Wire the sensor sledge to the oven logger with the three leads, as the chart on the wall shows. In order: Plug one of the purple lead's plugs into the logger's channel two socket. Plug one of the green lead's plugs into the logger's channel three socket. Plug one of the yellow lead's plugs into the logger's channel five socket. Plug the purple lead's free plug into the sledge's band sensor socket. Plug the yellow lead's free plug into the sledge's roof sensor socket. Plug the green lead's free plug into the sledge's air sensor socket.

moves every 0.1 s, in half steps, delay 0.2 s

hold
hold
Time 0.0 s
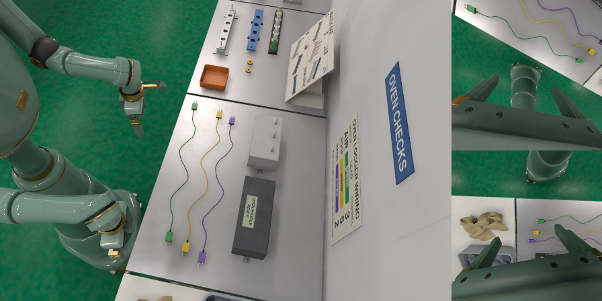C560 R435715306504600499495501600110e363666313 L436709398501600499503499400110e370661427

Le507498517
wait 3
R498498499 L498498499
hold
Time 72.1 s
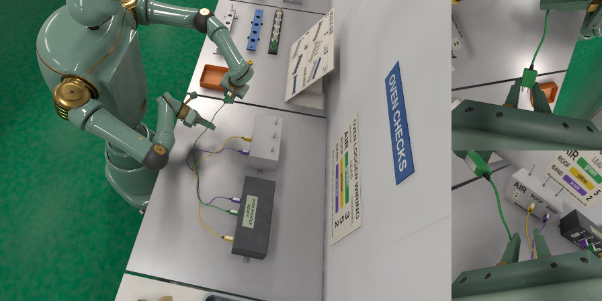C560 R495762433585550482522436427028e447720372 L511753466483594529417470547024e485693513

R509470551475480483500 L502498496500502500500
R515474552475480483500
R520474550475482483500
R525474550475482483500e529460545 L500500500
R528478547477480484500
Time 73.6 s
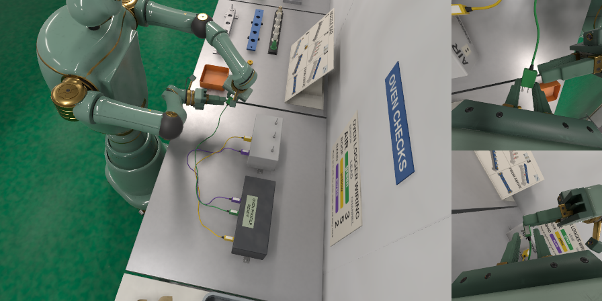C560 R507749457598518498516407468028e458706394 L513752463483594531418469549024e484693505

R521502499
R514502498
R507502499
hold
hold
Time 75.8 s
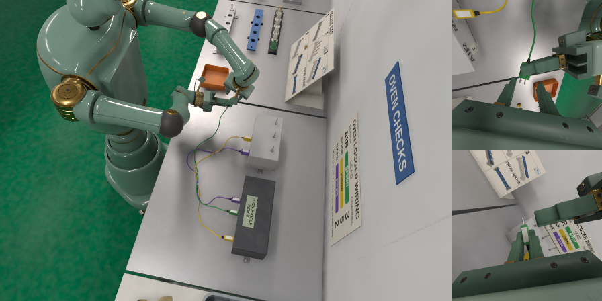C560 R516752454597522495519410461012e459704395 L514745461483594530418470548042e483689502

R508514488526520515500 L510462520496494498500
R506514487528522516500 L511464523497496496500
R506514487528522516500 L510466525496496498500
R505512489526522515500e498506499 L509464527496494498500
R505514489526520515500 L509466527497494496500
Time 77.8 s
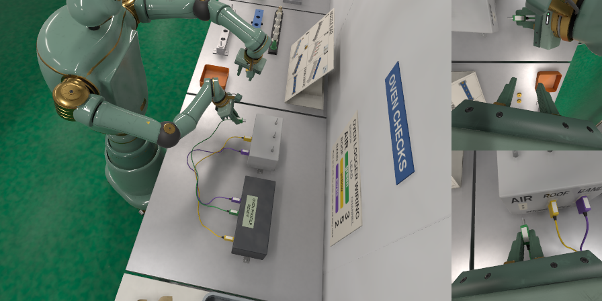C560 R522771445550586488485495401012e455716392 L526732476487597520410480538042e485681518

R534522494
R529508494
hold
hold
hold
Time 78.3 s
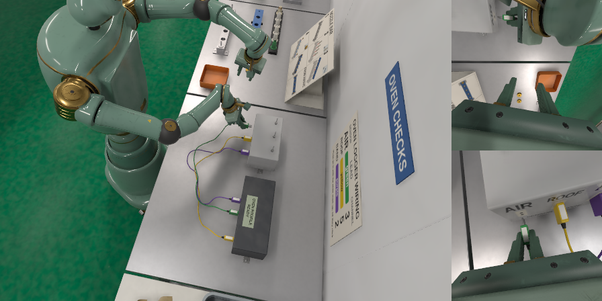C560 R530777444546589492480501402012e455718397 L526732476487597520410480538042e485681518

hold
R504500500
R508498497
R510498498
R512498497
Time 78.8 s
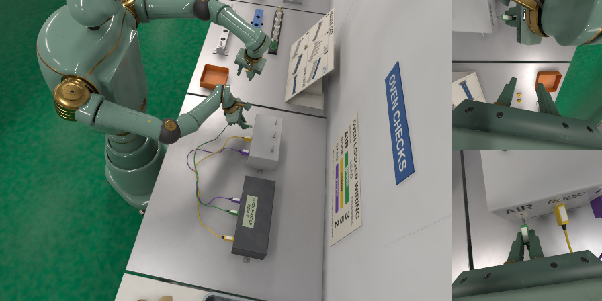C560 R530777443546588492480501402012e455718397 L526732476487597520410480538042e485681518

R515498496
R514498498
R510498498
hold
hold
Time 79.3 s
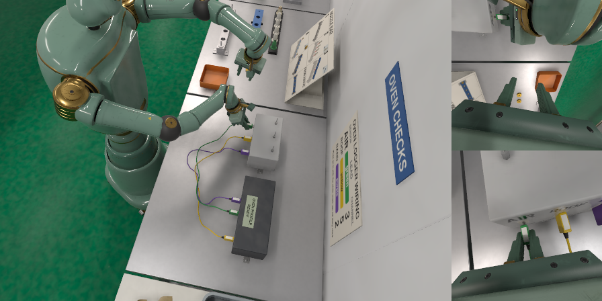C560 R533777443546589492480501402012e456717399 L526732476487597520410480538042e485681518

R510498498
R515500496
R520500496499500497500
R520500496
R515500496
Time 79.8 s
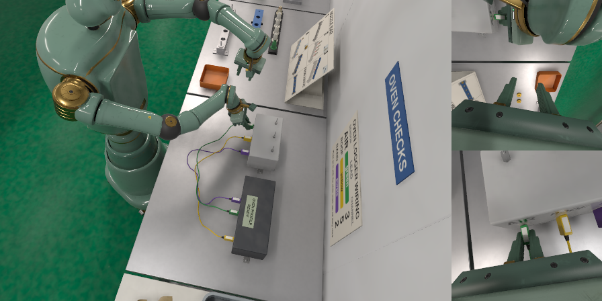C560 R535777442545589492480501402012e456717401 L525732476487597520410480538042e485681518

hold
hold
R510500498
R503500499499500497516
hold
hold
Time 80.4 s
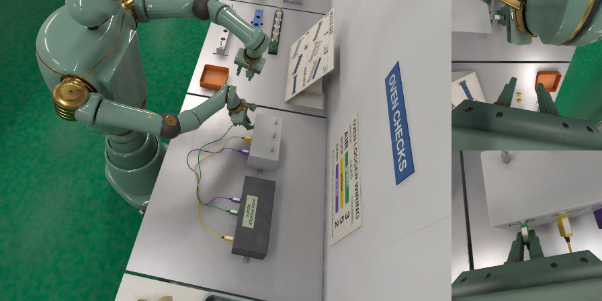C560 R535777442546588491479501402013e456717401 L525732476487597520410480538042e485681518

hold
R495494502
R485474504
R472450507
R463434507
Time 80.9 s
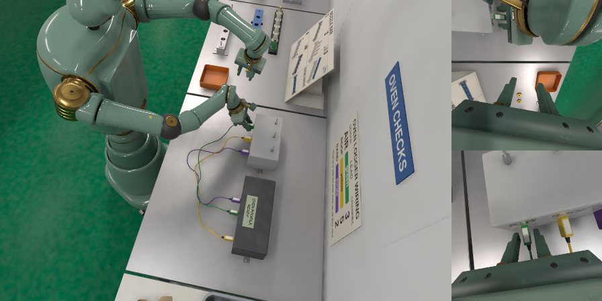C560 R535776443546588491479501402028e456717401 L526732476487597520410480538042e485681518

R461428508500500500532e505466467
R461430508
R463434507
R468444507
R475458506
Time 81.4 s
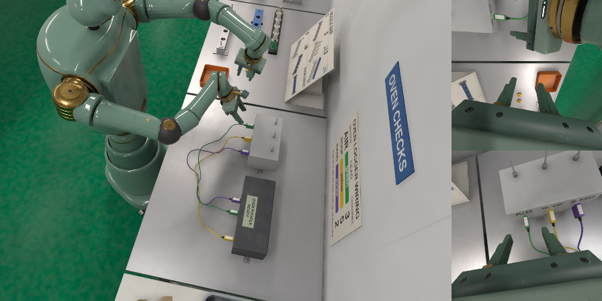C560 R525758445547588492480502402060e457710392 L526732476487597520410480538042e485681518

R484476506
hold
hold
hold
hold
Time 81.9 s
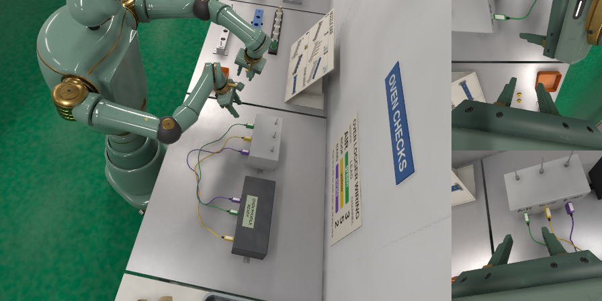C560 R521751446547588491480501402060e458706390 L526732476487597520410480538042e485681518

hold
hold
hold
hold
hold
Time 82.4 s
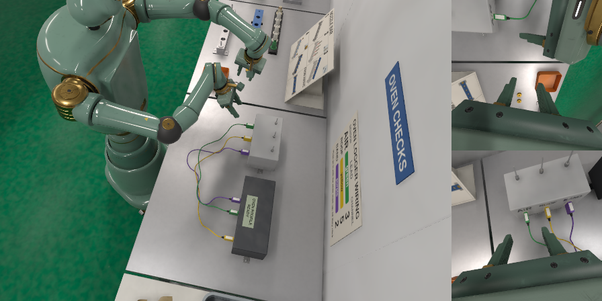C560 R521751446547588491480501402060e458706390 L526732476487597520410480538042e485681518

hold
hold
hold
hold
hold
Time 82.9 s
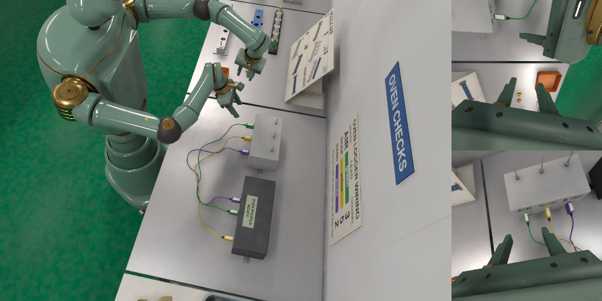C560 R521751446547588491480501402060e458706390 L526732476487597520410480538042e485681518

done
